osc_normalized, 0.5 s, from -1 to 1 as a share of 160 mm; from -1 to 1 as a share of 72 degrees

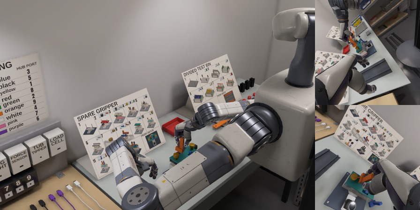R 482 22 157, 0 7 -100, 100 3 1, 5, tips 16 31 124, 19 57 125, 6 45 62, -10 42 56, -22 42 51. L 415 298 168, 0 0 -100, -8 100 0, 67, tips 15 -6 124, 24 -88 126, 7 -88 126, -10 -40 66, -22 -39 59. Base. Camera -325 947 1059, 63 -60 -50, -69 -72 0

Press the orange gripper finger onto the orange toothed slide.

[-0.007, 0.013, -0.022, 0.005, 0.001, -0.011, 1.00, 0.015, 0.003, -0.004, 0.000, 0.000, 0.000, 0.000, 0.000, 0.000, 0.003, 0.009, -0.003, 0.000, 0.000, 0.000, 0.000, 0.000, 0.000, 0.000, 0.000, 0.000, -0.40, 0.000, 0.000, 0.000, 0.000, 0.000, 0.000, 0.000, 0.000, 0.000, 0.000, 0.000, 0.000, 0.000, 0.000, 0.000, 0.000, 0.000, 0.000]
